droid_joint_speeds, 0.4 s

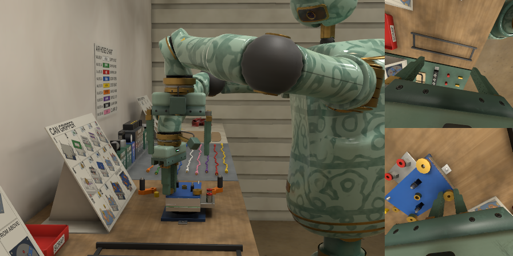R joints 98 0 -107 76 -110 88 71, 472 48 89, 0 0 -100, 36 93 0, 22. L joints 106 56 -88 116 139 -119 13, 423 254 233, 1 1 -100, -100 -3 -1, 108. Torso joints 351. Base. Camera 323 1140 384, 8 -99 -12, -100 -8 0

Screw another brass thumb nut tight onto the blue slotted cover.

[-0.11, 0.04, 0.15, 0.02, -0.21, 0.13, 2.00, 1.00, 0.00, 0.00, 0.00, 0.00, 0.00, 0.00, 0.00, 0.02, 0.000, 0.000, 0.000, 0.000]
